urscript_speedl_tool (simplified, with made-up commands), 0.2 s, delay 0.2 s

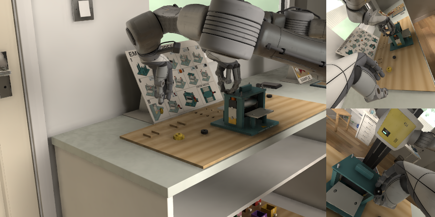R 212 367 1430, -1 100 -2, 70 -1 -72, 20, tips 15 31 134, 26 68 136, 7 67 135, -11 44 71. L -9 323 1185, 0 100 0, -27 0 -96, 29, tips 15 -28 134, 25 -74 135, 7 -74 135, -12 -74 131. Base. Camera 1281, -1 29 96, 100 3 0

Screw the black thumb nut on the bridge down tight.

right: speedl(in_tool([-0.003, 0.001, 0.002, 0.00, 0.01, 0.78]), a=5)
right: rq_move(251)
right: set_thumb([0.000, 0.021, -0.009])
right: set_index([0.000, -0.009, -0.004])
right: set_middle([0.000, -0.009, -0.005])
right: set_ring([0.000, 0.000, -0.005])
left: speedl(in_tool([0.000, 0.000, 0.000, 0.00, 0.00, 0.00]), a=5)
left: rq_move(183)
left: set_thumb([0.000, 0.000, 0.000])
left: set_index([0.000, 0.000, 0.000])
left: set_middle([0.000, 0.000, 0.000])
left: set_ring([0.000, 0.000, 0.000])
set_base([0.000, 0.000, 0.00])
